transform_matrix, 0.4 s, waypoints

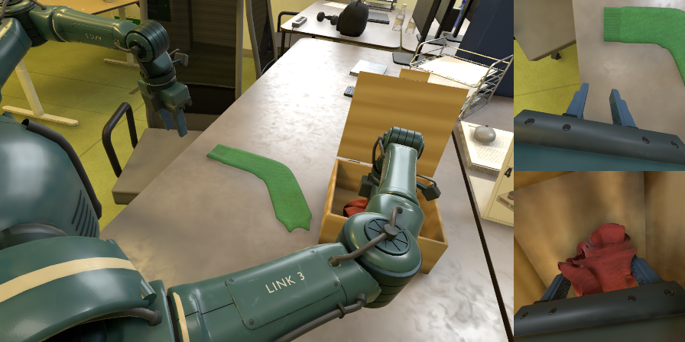R 632 -244 28, 1 0 -100, -88 -47 -1, 85. L 420 195 148, 20 2 -98, 15 -99 1, 36. Base. Camera 84 -372 532, 59 52 -62, 70 -71 7
right matrix: 0.469 -0.883 0.010 0.632 -0.883 -0.469 -0.002 -0.244 0.007 -0.008 -1.000 0.028; gripper: 0.085
left matrix: 0.968 0.153 0.199 0.420 0.152 -0.988 0.025 0.195 0.201 0.006 -0.980 0.148; gripper: 0.036
base: 0.000 0.000 0.000

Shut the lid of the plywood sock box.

right matrix: 0.469 -0.883 0.024 0.635 -0.883 -0.468 0.007 -0.242 0.005 -0.025 -1.000 0.085
left matrix: 0.968 0.154 0.199 0.420 0.152 -0.988 0.025 0.195 0.201 0.006 -0.980 0.147
